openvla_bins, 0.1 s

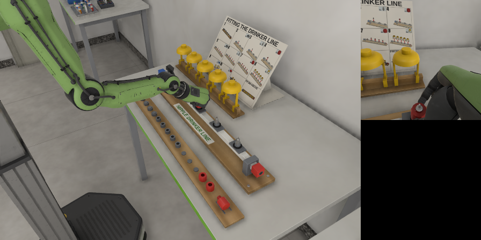R 76 -69 1158, 8 38 92, 100 -2 -8, 14, tips 14 27 125, 15 67 125, 7 45 63, -10 43 56. Base. Camera 786, -7 -77 -63

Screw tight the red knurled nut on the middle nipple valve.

128 128 128 128 128 128 47 128 128 128 128 128 128 128 128 128 128 128 128 128 128 128
